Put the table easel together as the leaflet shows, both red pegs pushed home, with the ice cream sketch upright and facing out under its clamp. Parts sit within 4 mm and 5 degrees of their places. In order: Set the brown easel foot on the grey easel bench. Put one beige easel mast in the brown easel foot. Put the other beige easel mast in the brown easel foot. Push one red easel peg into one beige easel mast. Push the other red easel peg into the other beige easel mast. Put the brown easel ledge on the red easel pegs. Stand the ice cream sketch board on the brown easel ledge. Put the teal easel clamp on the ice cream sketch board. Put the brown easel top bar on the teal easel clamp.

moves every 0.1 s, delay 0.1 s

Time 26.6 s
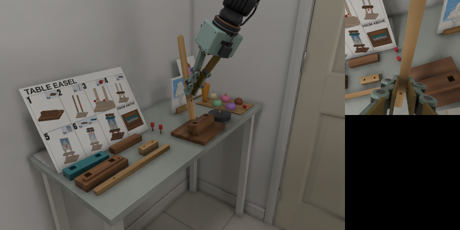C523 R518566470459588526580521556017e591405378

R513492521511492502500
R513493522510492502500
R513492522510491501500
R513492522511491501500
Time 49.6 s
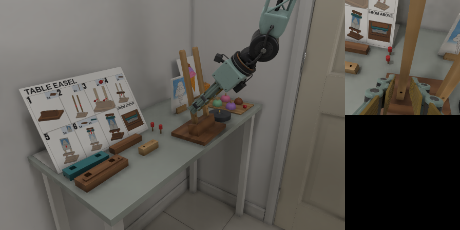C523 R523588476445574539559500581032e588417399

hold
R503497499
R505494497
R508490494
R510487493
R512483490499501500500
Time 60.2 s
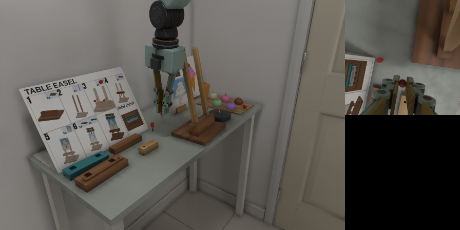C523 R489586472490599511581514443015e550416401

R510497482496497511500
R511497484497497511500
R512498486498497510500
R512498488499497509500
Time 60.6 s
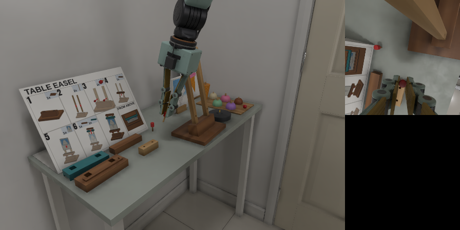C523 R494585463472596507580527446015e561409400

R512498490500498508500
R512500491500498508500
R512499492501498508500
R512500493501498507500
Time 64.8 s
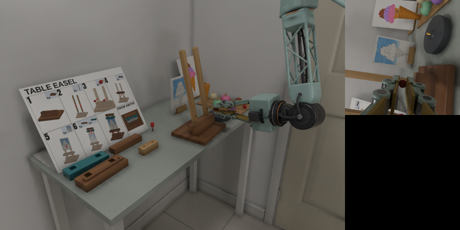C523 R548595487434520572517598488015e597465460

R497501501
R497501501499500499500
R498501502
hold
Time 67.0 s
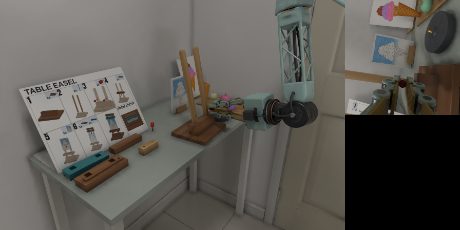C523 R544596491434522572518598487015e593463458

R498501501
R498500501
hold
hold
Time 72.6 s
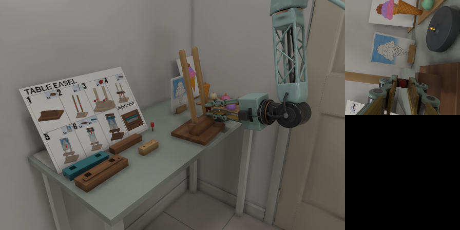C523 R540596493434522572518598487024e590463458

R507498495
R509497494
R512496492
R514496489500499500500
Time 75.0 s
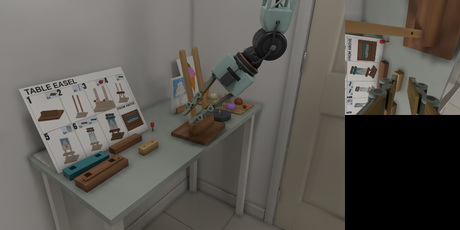C523 R514585453435575516563564457024e581408411

R477496504495500489500
R479497505496501491500
R481499505497501492500
R482499504498501492500
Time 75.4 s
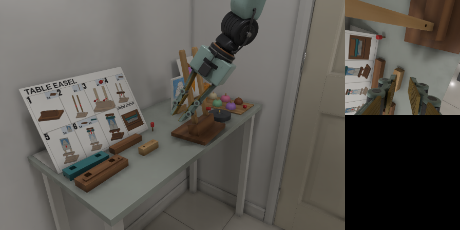C523 R503584455449586508573548451027e571406402

R485500505498502493500
R485500505498502493500
R485501505498501493504
R485501506498501493500
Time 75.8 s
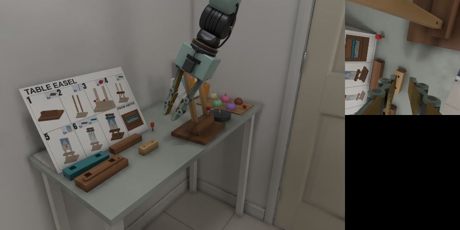C523 R497584457458591506577539449027e566407400

R486501508498502493500
R486501509498502494500
R484503511498502493497
R482504516499503491500
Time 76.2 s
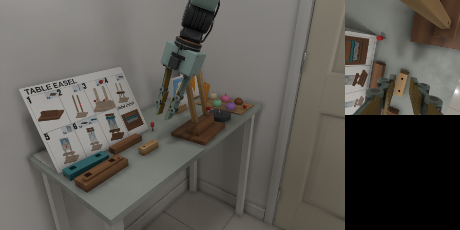C523 R490584460468595503579529446031e560410400

R479504520499504490500
R477505526499504489500
R477506531499504488500
R479508532499505489500
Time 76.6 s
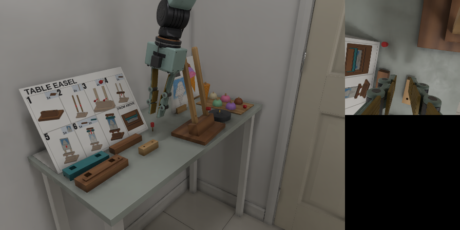C523 R482586469482598501580515442028e550418404

R483510531500505490500
R488514528500503493500
R492517525501502495500
R499518522501501498500
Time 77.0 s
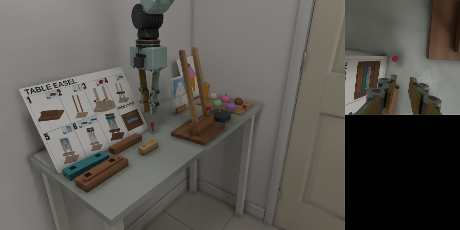C523 R475590482498600498578501437028e539434412

R503516517
R505513514
R504510511
R503508508
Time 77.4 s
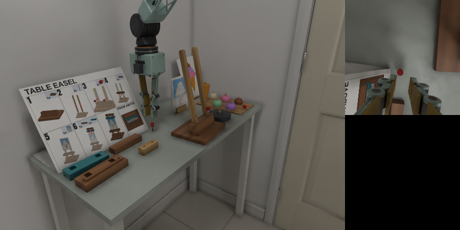C523 R475597490500600498577499436028e537443418

R502507506
hold
hold
hold
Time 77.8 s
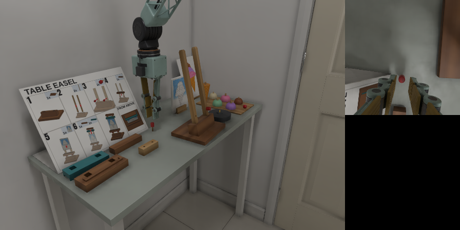C523 R476600493499600499577500436028e537445420

hold
R499502500501500499500
R498505500503500498500
R498508499504500497500
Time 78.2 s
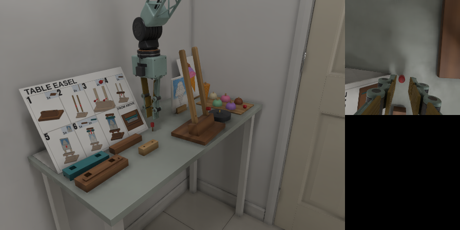C523 R476600493500600500577500436028e536445420

R498509499505500496500
R499510499505500496500
R499511499504500497500
R499511500
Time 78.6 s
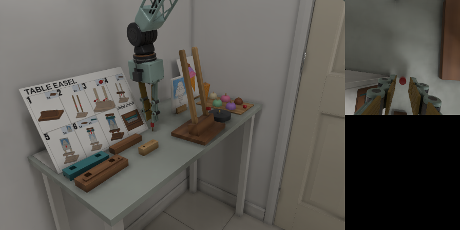C523 R475604493505600506577500436028e532447418

R500511501501500499500
R501509501
R501506500
hold
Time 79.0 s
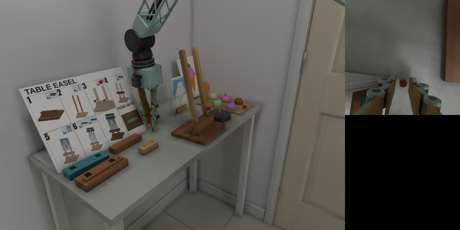C523 R475608493506600507577500436028e531449418

hold
hold
R500500500500500500472
hold
hold
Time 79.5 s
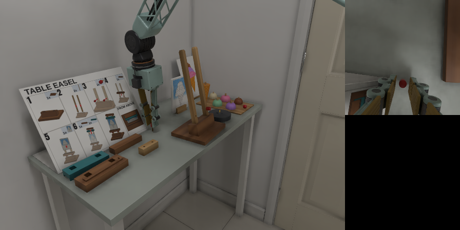C523 R475609493506600508577500436028e531449418

hold
hold
hold
hold
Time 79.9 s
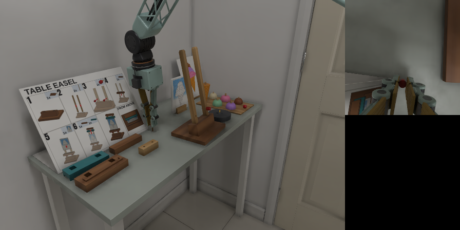C523 R475609493506600508577500436015e531449418

hold
R500496500
R499492500
R499486500
R500483499
R500479498
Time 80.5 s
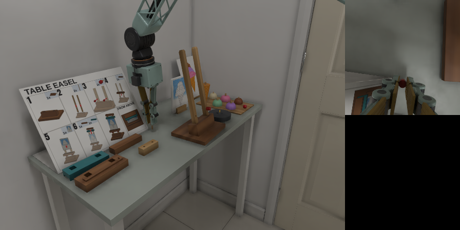C523 R475605493506600508577500436015e531447417

R500475496
R502474491499499502500
R506476484499498504500
R509481476499498507500
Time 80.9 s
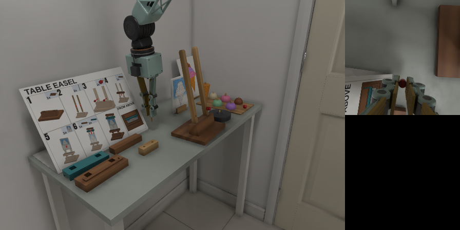C523 R476594490504600508578502437015e536436412

R511485469498497508500
R513489465497496509500
R515491463496496510500
R516493463496496511500
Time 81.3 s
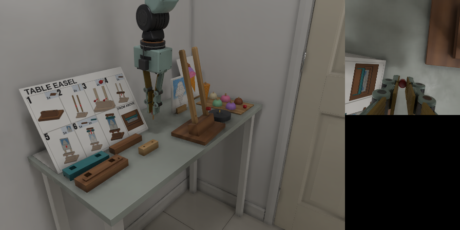C523 R481588476491599508580512441015e546421404

R516493465497496511500
R516495470497497510500
R516496476498497509500
R515497482498497509500
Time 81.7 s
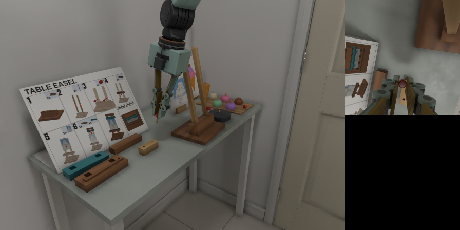C523 R487585462476597506580524445015e556411399

R513498486499497508500
R512499490500498508500
R512500490500498507500
R513500492501498507500
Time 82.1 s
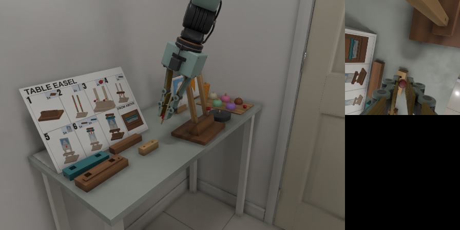C523 R492585457465594506579532447015e561408398

R512499494501498507500
R512500494501499507500
R513501494501499507500
R514502494502498508500
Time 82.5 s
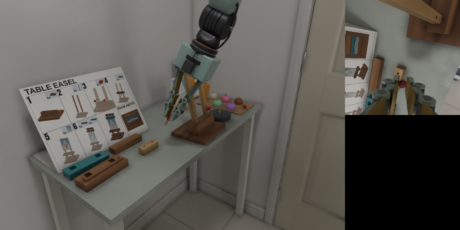C523 R498584453456589507576541450015e567405399

R516502495503498508500
R517502495503499509500
R519502496504499511500
R521503499505499512500
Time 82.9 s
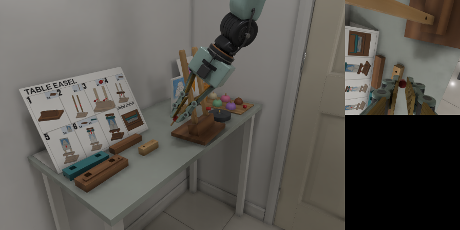C523 R505585451445583510571552453015e573405403

R522503501505500512500
R521503502505501512500
R520504504506501511500
R519505507508502511500
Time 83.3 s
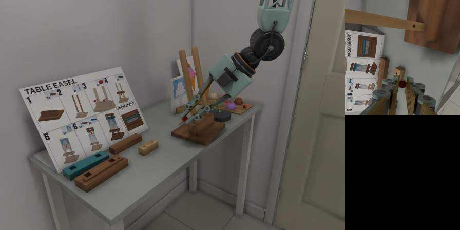C523 R515586451431570518559569458015e583412416

R518506508508503511500
R518507509508504511500
R517508510508504510500
R516508511508504510500
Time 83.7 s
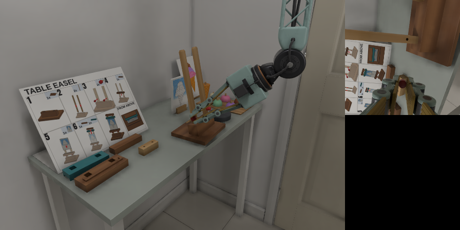C523 R523588455423557529547581465015e589424431

R516508512509505510500
R515507512509505510500
R512506512509506509500
R510506511509507508500
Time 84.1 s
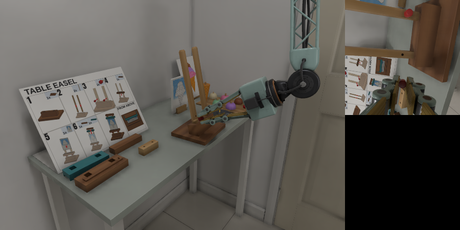C523 R530591460420543541534590473015e594440445

R509505511509508507500
R507505512510509507500
R506505512510509506500
R504505510509509506500
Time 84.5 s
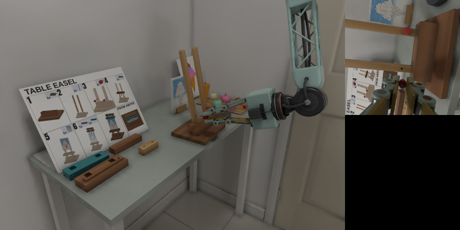C523 R535593465422531555525595481015e592457455

R500503508506507505500
R496503506504504503500
R494502503502502502500
R495502501
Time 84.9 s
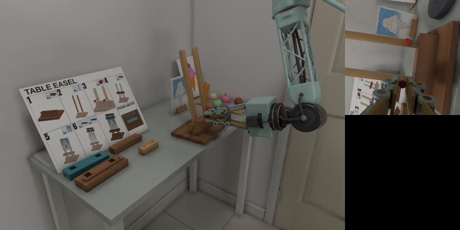C523 R535594469426523563519597487015e586467458

R497501501
hold
hold
R499499500
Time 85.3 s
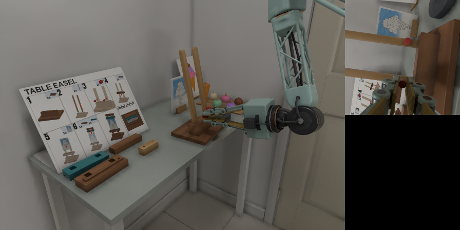C523 R534595469426522564518598487015e585467458

R498499501
R497500501
R497501502
R497501502501500501500
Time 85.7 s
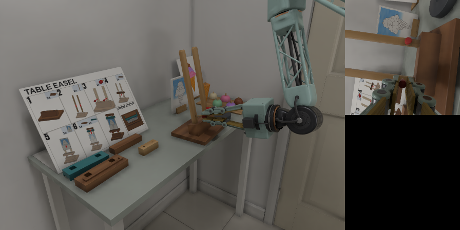C523 R533595469426522563518598487015e585467458

R497500502
R498500501
R498500501
hold
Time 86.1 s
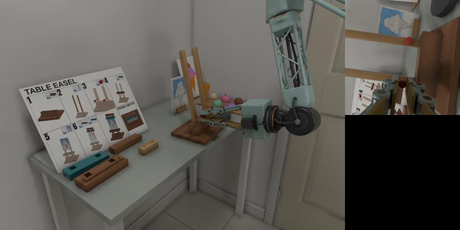C523 R533595470426521564517598488015e583468458

hold
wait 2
R500501500
R500501501
hold
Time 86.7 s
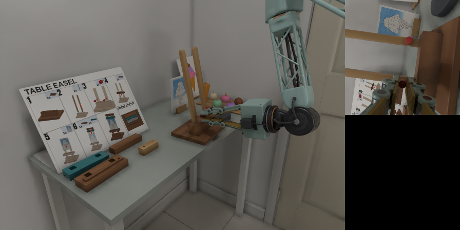C523 R532595470426521564517598488015e583468458

R498500501
R497500502
R496501503
R497501503
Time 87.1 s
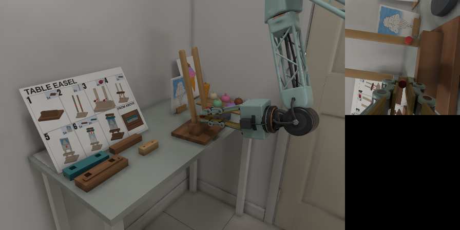C523 R531595471426521563517598488015e582468458

R497501502
R498501501
R498500501
hold
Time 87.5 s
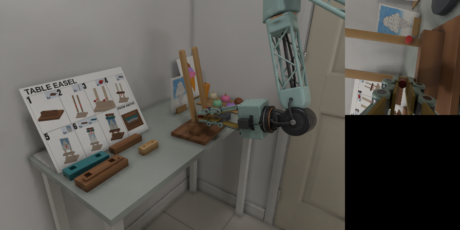C523 R530596472426521563517598488015e581468457

R500500500
hold
hold
hold
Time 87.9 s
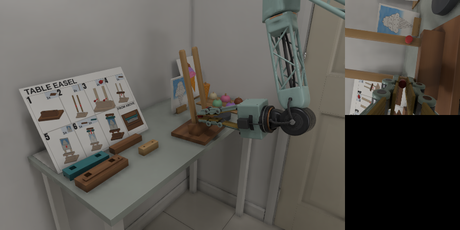C523 R530596472426521564517598488015e581468457

R499500501
R498501501
R497501502
R497501502
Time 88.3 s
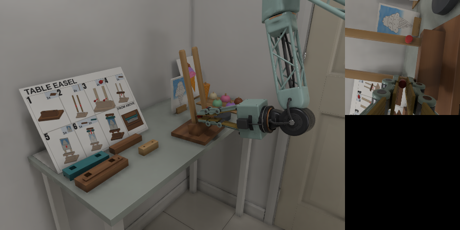C523 R529596473426521564517598488015e580468457

R497500502
R498500501
R498500501
R497501502
